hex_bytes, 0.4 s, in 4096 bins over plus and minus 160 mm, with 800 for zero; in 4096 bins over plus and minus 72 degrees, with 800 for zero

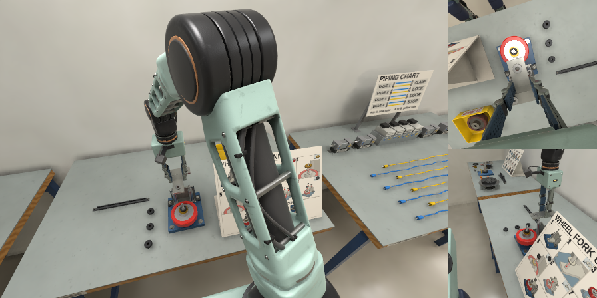R -176 529 452, -1 100 1, -97 0 -23, 39. Base. Camera 715, 0 66 75, 100 0 0

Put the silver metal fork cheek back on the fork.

9D77C9922800800800CC9800800800
